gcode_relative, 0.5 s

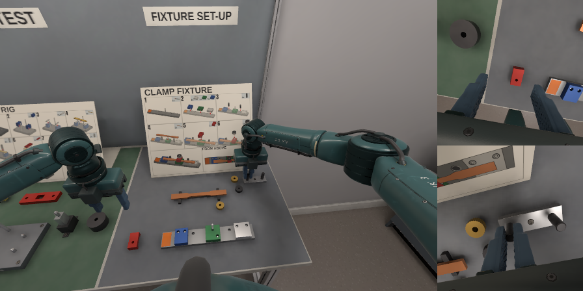R 570 -169 40, -1 -1 -100, -1 -100 1, 11. L 415 245 144, 0 0 -100, 0 -100 0, 60. Base. Head -6 40. Camera 114 -9 583, 76 -8 -64, -10 -99 0

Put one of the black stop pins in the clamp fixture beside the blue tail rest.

T1 G91 G1 X-20.9 Y23.5 Z35.7 A0.0 B0.0 C0.0 S0.2
